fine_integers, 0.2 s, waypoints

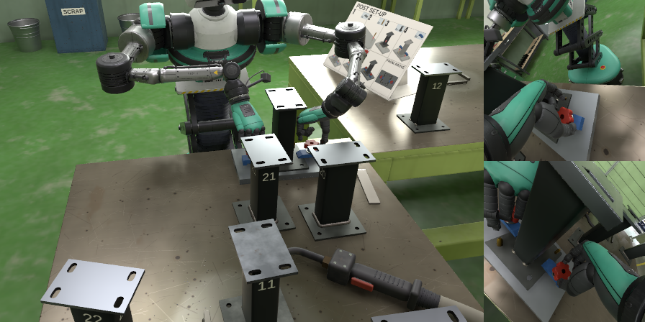R 568 38 65, 0 0 -100, 96 27 0, 16, tips 10 25 124, 17 67 126, 6 45 63, -10 43 56, -22 42 51. L 558 215 65, -3 0 -100, 76 65 -2, 37, tips 15 -11 124, 15 -82 125, 6 -44 74, -10 -40 66, -21 -39 60. Base. Camera 1596 -213 722, -82 17 -55, 21 98 0
56801,3753,6538,19022,24998,36,1563,976,2537,12373,1679,6713,12563,644,4488,6296,-982,4314,5578,-2177,4173,5074,55847,21490,6457,-13056,-28340,227,3681,1489,-1108,12422,1500,-8188,12531,606,-4389,7414,-983,-3988,6583,-2135,-3879,5961,0,0,0

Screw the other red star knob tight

56784,3853,6451,19223,24861,14,64,3026,6597,10540,2199,3014,10847,644,4487,6296,-982,4314,5578,-2177,4173,5074,57125,21241,6606,-12881,-28615,-31,3605,1469,-1124,12434,1502,-8194,12529,603,-4391,7425,-984,-3988,6586,-2114,-3881,5974,15,8,-3
